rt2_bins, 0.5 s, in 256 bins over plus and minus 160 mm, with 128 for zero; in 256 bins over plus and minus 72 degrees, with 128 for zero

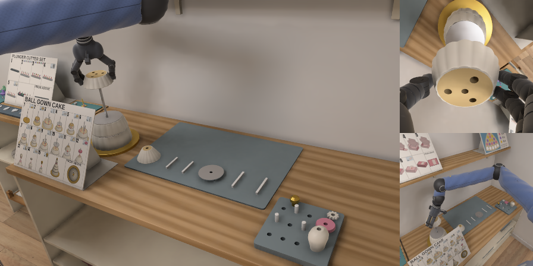R 794 12 314, 28 26 -93, -62 78 3, 101, tips 0 -65 177, 15 61 178, -15 56 178. Base. Camera -150 -1113 788, 72 49 -49, 52 -85 -10

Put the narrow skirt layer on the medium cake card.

0 128 128 113 128 128 128 110 128 128 128 128 128 128 128 128 128 128 128 128
